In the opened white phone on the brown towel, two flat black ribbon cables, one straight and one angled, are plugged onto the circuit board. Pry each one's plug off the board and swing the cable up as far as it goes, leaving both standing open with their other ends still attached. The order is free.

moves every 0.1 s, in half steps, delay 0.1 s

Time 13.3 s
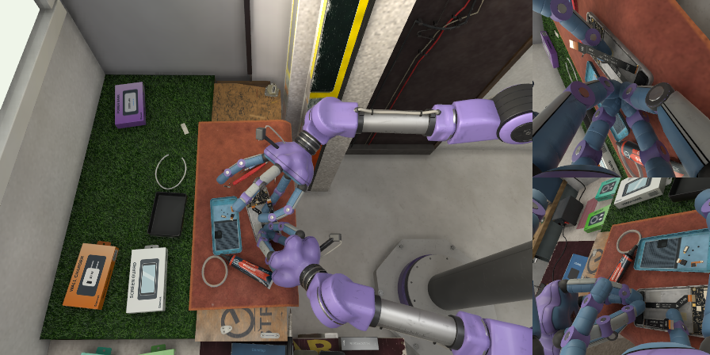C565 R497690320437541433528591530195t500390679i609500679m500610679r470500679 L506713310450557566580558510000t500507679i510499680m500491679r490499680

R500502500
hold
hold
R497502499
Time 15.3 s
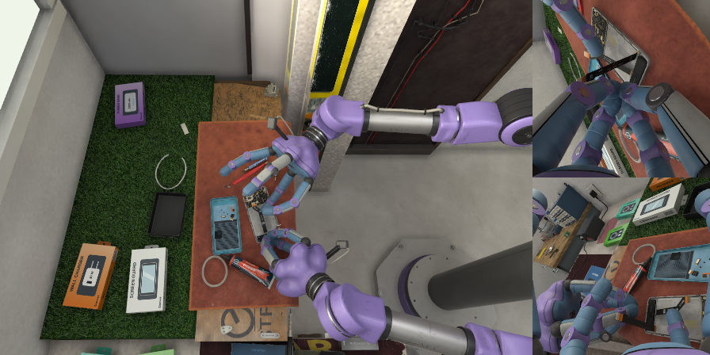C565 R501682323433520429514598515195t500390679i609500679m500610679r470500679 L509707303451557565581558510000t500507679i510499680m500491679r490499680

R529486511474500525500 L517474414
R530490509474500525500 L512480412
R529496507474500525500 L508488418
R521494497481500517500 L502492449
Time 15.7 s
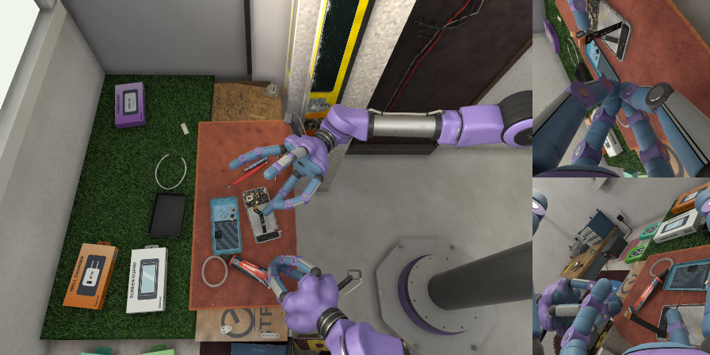C565 R507679324431496427497600497195t500390679i609500679m500610679r470500679 L512702285451557565581558510000t500507679i510499680m500491679r490499680

R512492488489500509500 L500498480
R509492481
R508496479
R504496485
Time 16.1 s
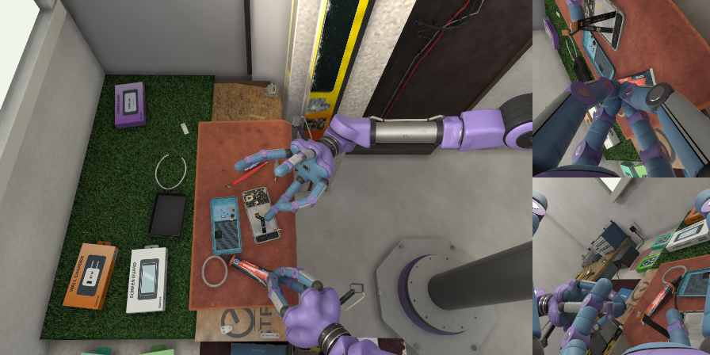C565 R510677321432486428491599490195t500390679i609500679m500610679r470500679 L512701280451557566581558510000t500507679i510499680m500491679r490499680

hold
hold
hold
hold
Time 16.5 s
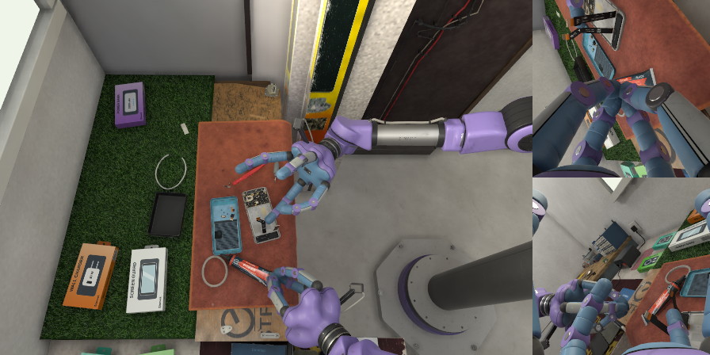C565 R510676321432486428491599490195t500390679i609500679m500610679r470500679 L512701280451557566581558510000t500507679i510499680m500491679r490499680

hold
hold
hold
hold
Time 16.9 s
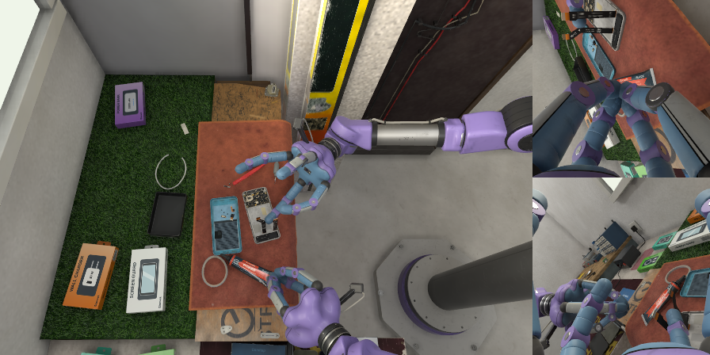C565 R510677321432486428491599490195t500390679i609500679m500610679r470500679 L512701280451557566581558510000t500507679i510499680m500491679r490499680

hold
hold
hold
hold
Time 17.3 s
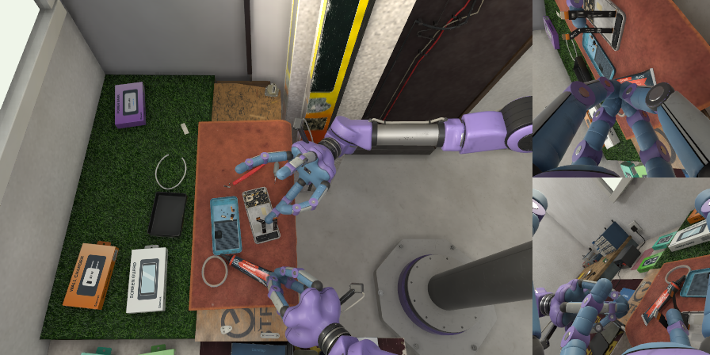C565 R510677321432486428491599490195t500390679i609500679m500610679r470500679 L512701280451557566581558510000t500507679i510499680m500491679r490499680

R502500490500498500500
R505500481500496500500
R506500478500494500500
R505502481
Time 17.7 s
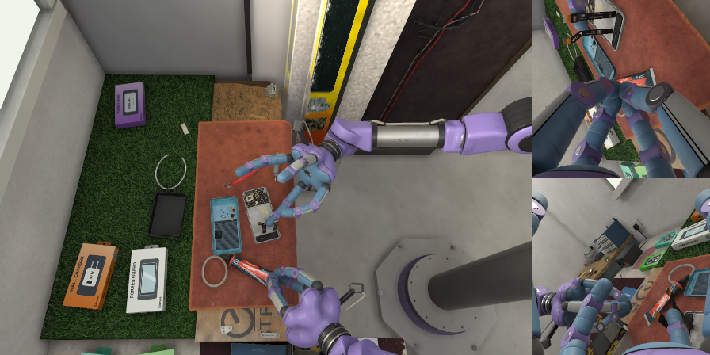C565 R510676318433486427491599490195t500390679i609500679m500610679r470500679 L512701280451557566581558510000t500507679i510499680m500491679r490499680

R506502489
R505502498499498498500
R492502521493502488500
R474502540485506476500
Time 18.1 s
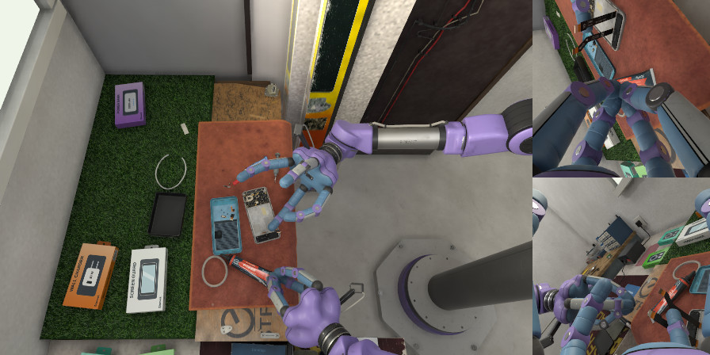C565 R511677318433487426494599488195t500390679i609500679m500610679r470500679 L512701280451557566581558510000t500507679i510499680m500491679r490499680

R465502539483508470500
R463504529483510470500
R467506519481510471500
R472508515481510471500
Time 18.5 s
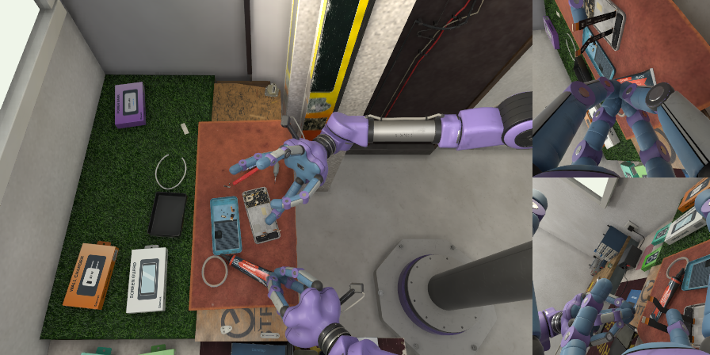C565 R504678324428492431512596476195t500390679i609500679m500610679r470500679 L512701280451557566581558510000t500507679i510499680m500491679r490499680

R482504510487508481500
hold
hold
hold
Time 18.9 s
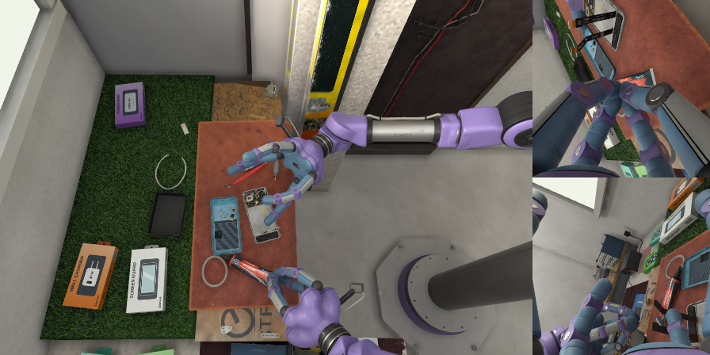C565 R501679326424495435521592468195t500390679i609500679m500610679r470500679 L512701280451557566581558510000t500507679i510499680m500491679r490499680

hold
hold
hold
hold
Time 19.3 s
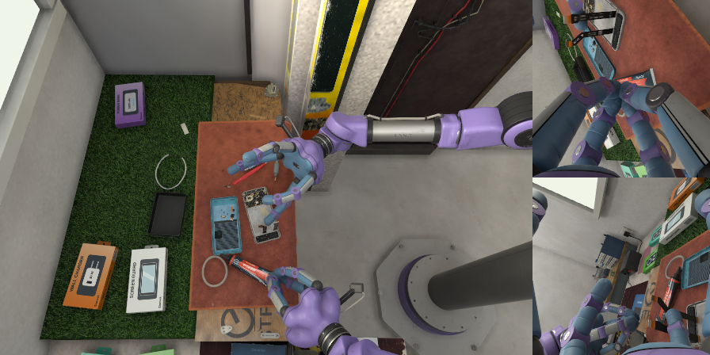C565 R501679326424495435521593468195t500390679i609500679m500610679r470500679 L512701280451557566581558510000t500507679i510499680m500491679r490499680

hold
hold
hold
hold
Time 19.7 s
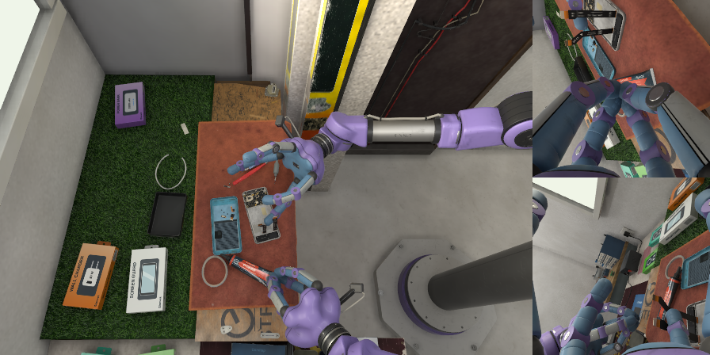C565 R501679326424495435521593468195t500390679i609500679m500610679r470500679 L512701280451557566581558510000t500507679i510499680m500491679r490499680

hold
hold
hold
hold
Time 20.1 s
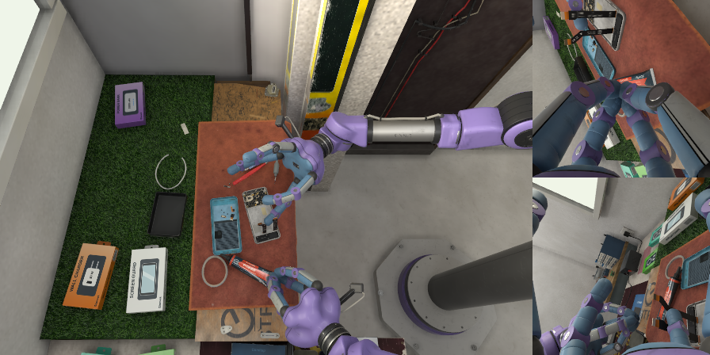C565 R501679326424495435521593468195t500390679i609500679m500610679r470500679 L512701280451557566581558510000t500507679i510499680m500491679r490499680

hold
hold
hold
hold
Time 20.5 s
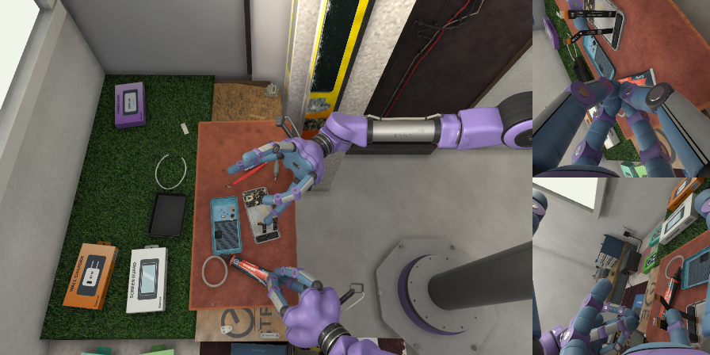C565 R501679326424495435521593468195t500390679i609500679m500610679r470500679 L512701280451557566581558510000t500507679i510499680m500491679r490499680

hold
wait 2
R504500498
R505500496
R503498492
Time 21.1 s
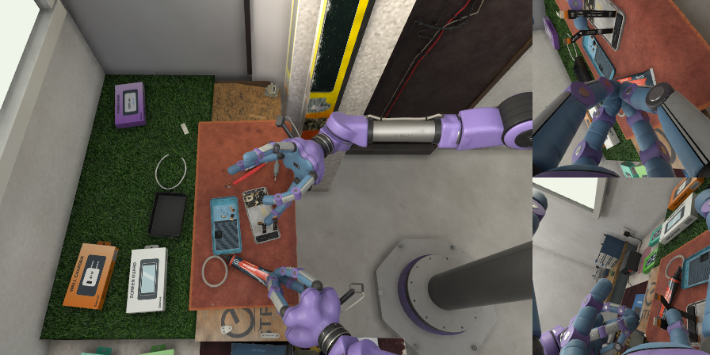C565 R502679326424495435521593468195t500390679i609500679m500610679r470500679 L512701280451557566581558510000t500507679i510499680m500491679r490499680

R501498488
R503498488
R504500489
R502500490
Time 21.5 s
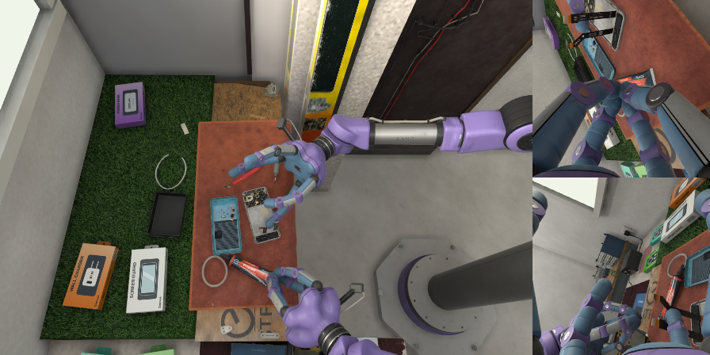C565 R502678324424495435521593468195t500390679i609500679m500610679r470500679 L512701280451557566581558510000t500507679i510499680m500491679r490499680

R499500498
R499500507
R496502515
R496502515
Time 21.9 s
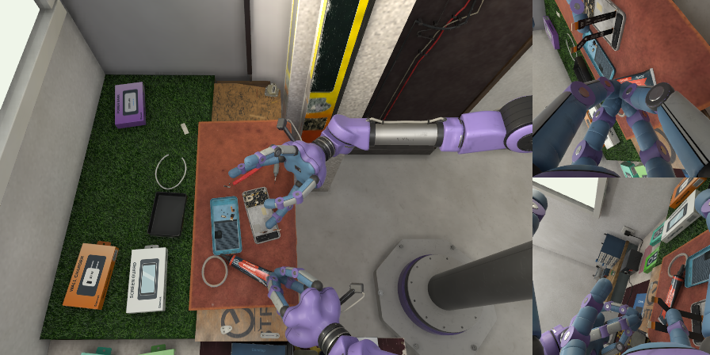C565 R502679324424495435521593468195t500390679i609500679m500610679r470500679 L512701280451557566581558510000t500507679i510499680m500491679r490499680

R496500511
hold
hold
hold
R498500496497498497500
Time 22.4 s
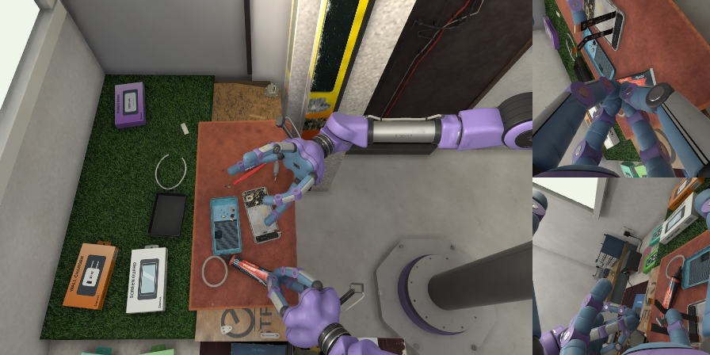C565 R501679326424495435521593468195t500390679i609500679m500610679r470500679 L512701280451557566581558510000t500507679i510499680m500491679r490499680

R499502492496498495500
R500502489
R501502488499500498500
R502500490
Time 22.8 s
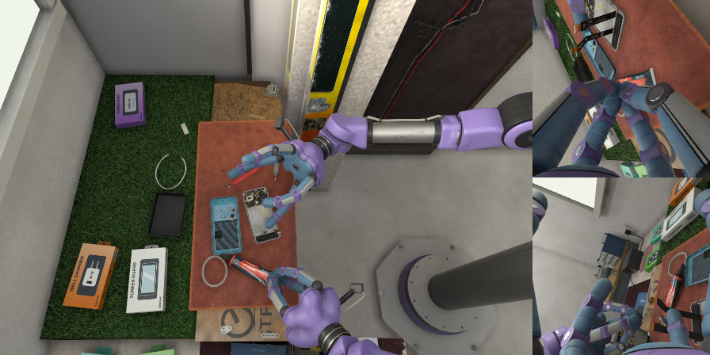C565 R501679324425495434523591467195t500390679i609500679m500610679r470500679 L512701280451557566581558510000t500507679i510499680m500491679r490499680

R502500490
R501500493
R500500496
R501500497
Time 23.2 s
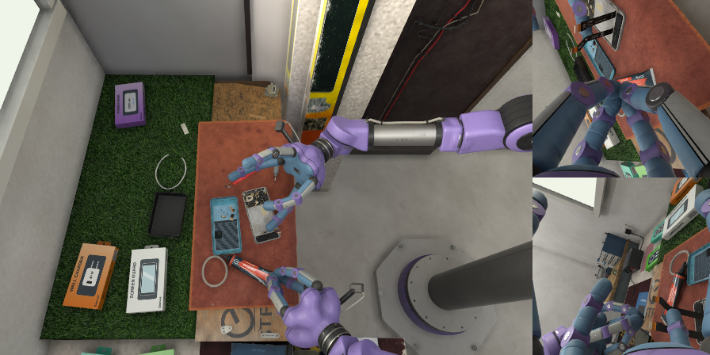C565 R502679322425495434523591466195t500390679i609500679m500610679r470500679 L512701280451557566581558510000t500507679i510499680m500491679r490499680

R501500497
hold
hold
hold
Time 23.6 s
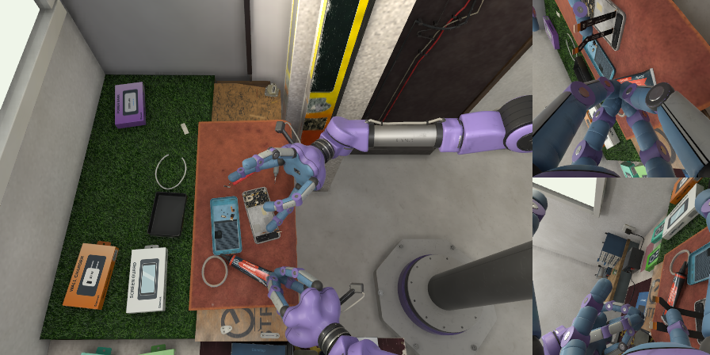C565 R502679322425495434523591466195t500390679i609500679m500610679r470500679 L512701280451557566581558510000t500507679i510499680m500491679r490499680

hold
hold
hold
hold
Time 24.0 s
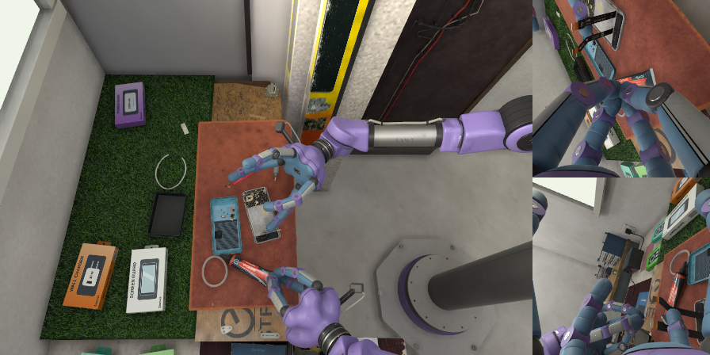C565 R502679322425495434523591466195t500390679i609500679m500610679r470500679 L512701280451557566581558510000t500507679i510499680m500491679r490499680

hold
hold
hold
hold
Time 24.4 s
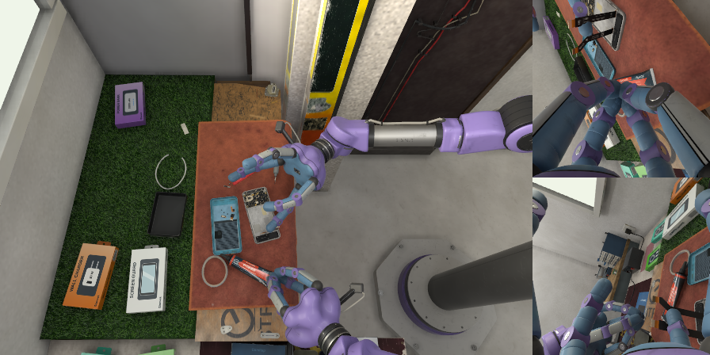C565 R502679322425495434523591467195t500390679i609500679m500610679r470500679 L512701280451557566581558510000t500507679i510499680m500491679r490499680

hold
R501500497
R502500495
R501500497
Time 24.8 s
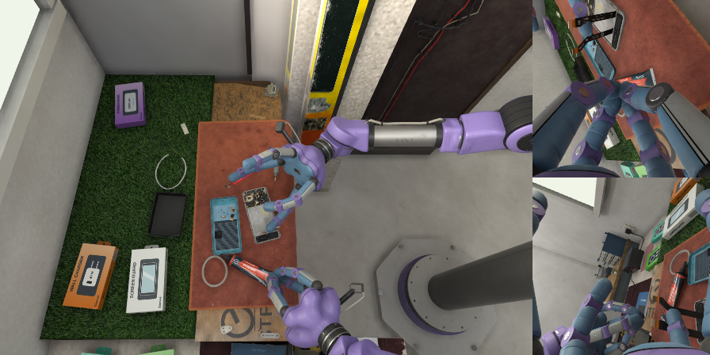C565 R502679322425495434523591467195t500390679i609500679m500610679r470500679 L512701280451557566581558510000t500507679i510499680m500491679r490499680

R499500507
R496500515
R495498518
R495500518
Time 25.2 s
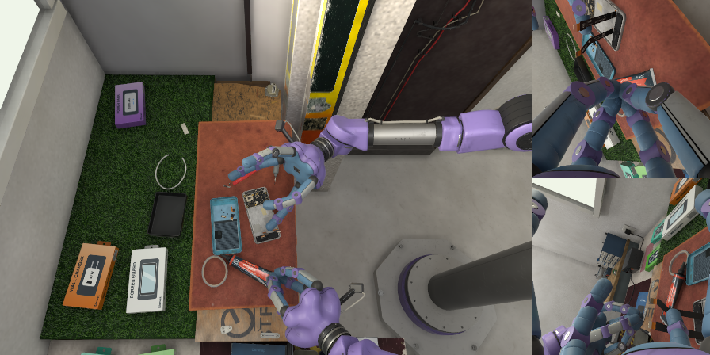C565 R501679323425495434523591467195t500390679i609500679m500610679r470500679 L512701280451557566581558510000t500507679i510499680m500491679r490499680

R495502518
R497502512
hold
hold
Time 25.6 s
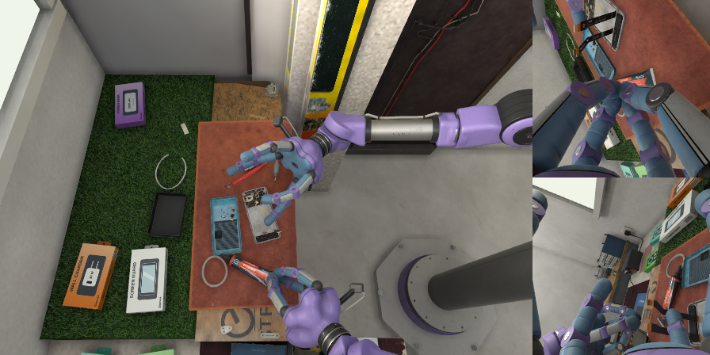C565 R501679326425495434523591467195t500390679i609500679m500610679r470500679 L512701280451557566581558510000t500507679i510499680m500491679r490499680

hold
hold
hold
hold
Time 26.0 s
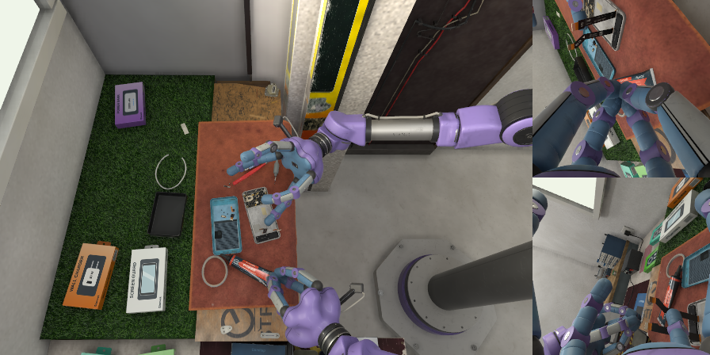C565 R501679326425495434523591467195t500390679i609500679m500610679r470500679 L512701280451557566581558510000t500507679i510499680m500491679r490499680

hold
hold
hold
hold
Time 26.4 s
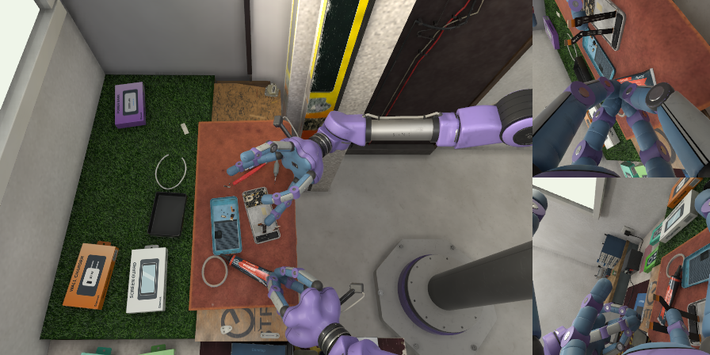C565 R501679326425495434523591467195t500390679i609500679m500610679r470500679 L512701280451557566581558510000t500507679i510499680m500491679r490499680

hold
hold
hold
hold
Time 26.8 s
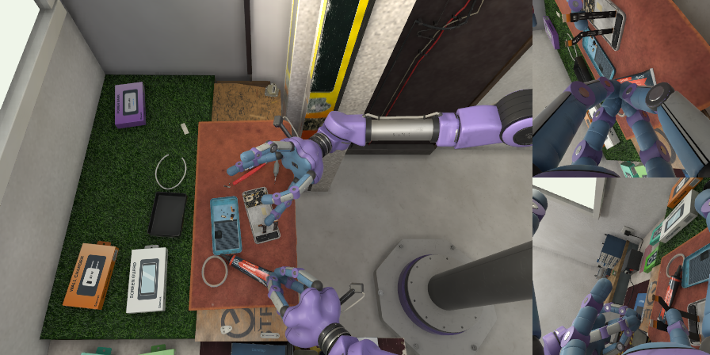C565 R501679326425495434523591467195t500390679i609500679m500610679r470500679 L512701280451557566581558510000t500507679i510499680m500491679r490499680

hold
hold
hold
hold
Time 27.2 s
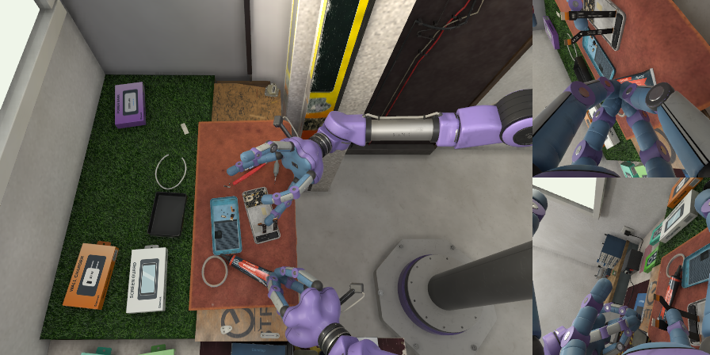C565 R501679326425495434523591467195t500390679i609500679m500610679r470500679 L512701280451557566581558510000t500507679i510499680m500491679r490499680

hold
hold
hold
hold
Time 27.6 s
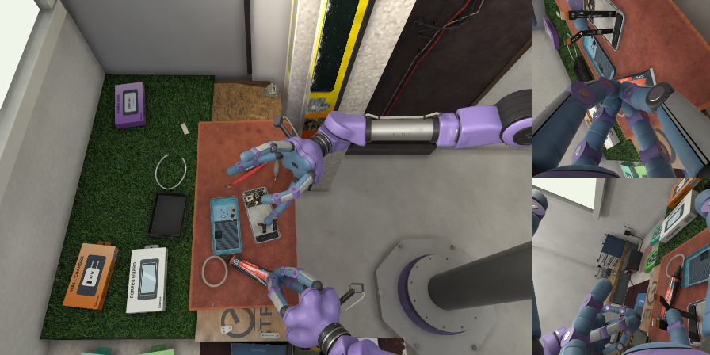C565 R501679326425495434523591467195t500390679i609500679m500610679r470500679 L512701280451557566581558510000t500507679i510499680m500491679r490499680

hold
R501500497
R502500495
R503500492
R503498492
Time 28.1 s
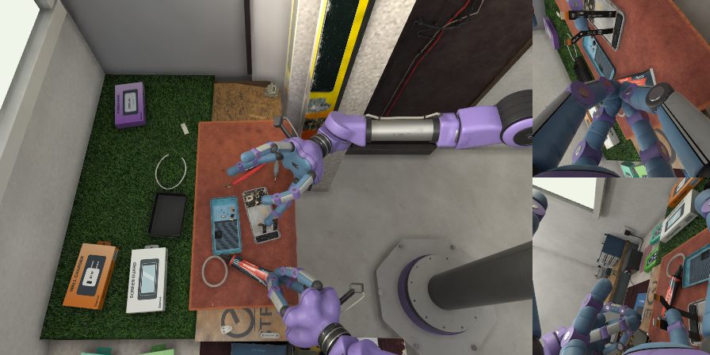C565 R501679326425495434523591466195t500390679i609500679m500610679r470500679 L512701280451557566581558510000t500507679i510499680m500491679r490499680

R503498492
R503500492
R502500490
R502500490
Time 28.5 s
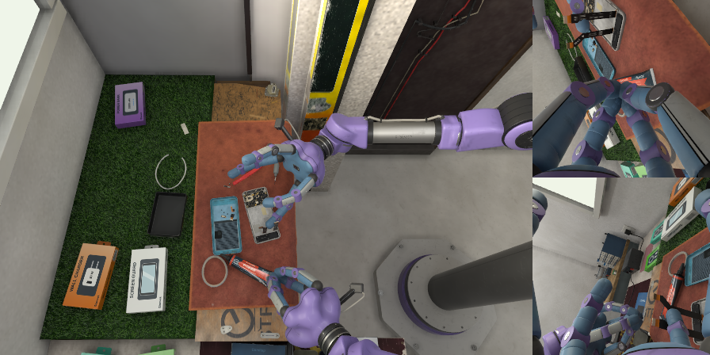C565 R501679324425495434523591467195t500390679i609500679m500610679r470500679 L512701280451557566581558510000t500507679i510499680m500491679r490499680

R500500491
R501500493
R502500495
R502500495
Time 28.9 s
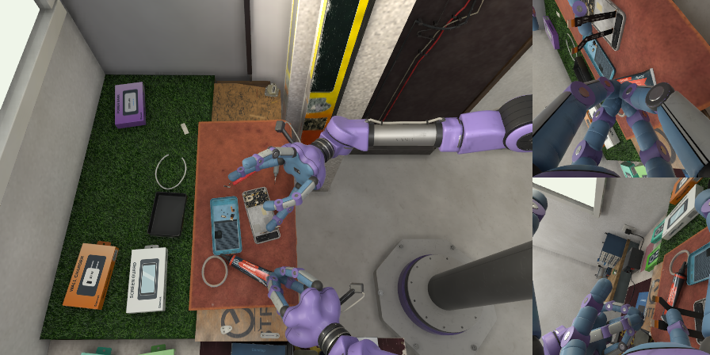C565 R502679322425495434523591466195t500390679i609500679m500610679r470500679 L512701280451557566581558510000t500507679i510499680m500491679r490499680

hold
R501500497
hold
hold
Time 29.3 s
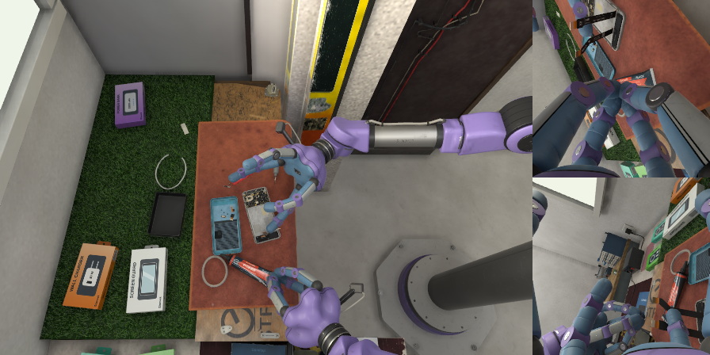C565 R502679322425495434523591466195t500390679i609500679m500610679r470500679 L512701280451557566581558510000t500507679i510499680m500491679r490499680

hold
hold
R502502499
hold
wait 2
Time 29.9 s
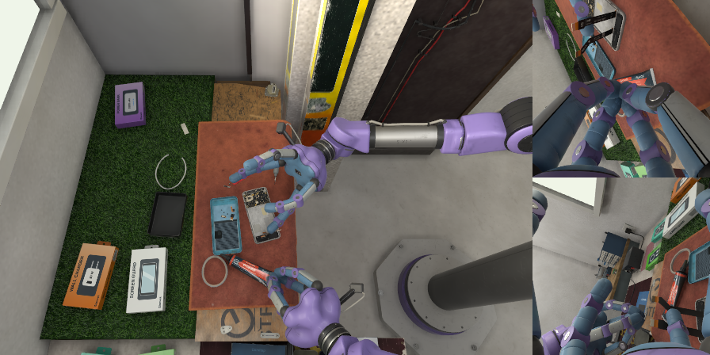C565 R502679321425495434523591467195t500390679i609500679m500610679r470500679 L512701280451557566581558510000t500507679i510499680m500491679r490499680

hold
hold
hold
hold
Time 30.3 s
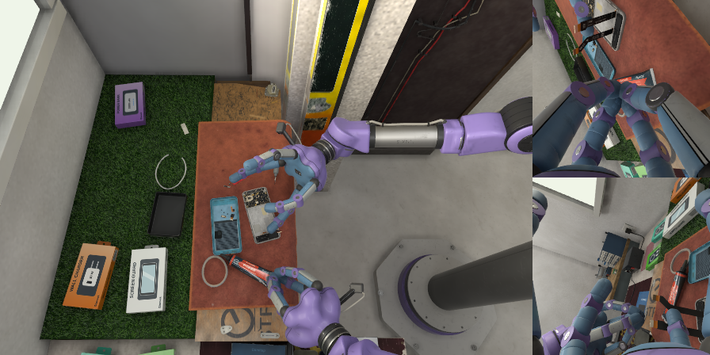C565 R502679321425495434523591466195t500390679i609500679m500610679r470500679 L512701280451557566581558510000t500507679i510499680m500491679r490499680

hold
hold
hold
hold
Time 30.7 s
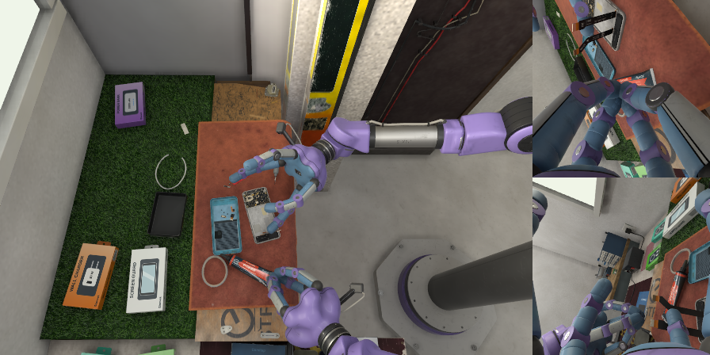C565 R502679321425495434523591466195t500390679i609500679m500610679r470500679 L512701280451557566581558510000t500507679i510499680m500491679r490499680

hold
hold
hold
R501500497
hold
